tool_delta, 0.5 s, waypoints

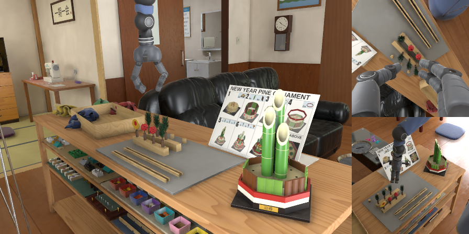R -114 183 1211, 1 99 17, -100 0 7, 42, tips 0 -33 177, 15 31 178, -15 32 178. Camera 476, -1 25 97, 100 4 0

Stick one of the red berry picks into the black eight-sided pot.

R531498679501499500501i500500500m500500500
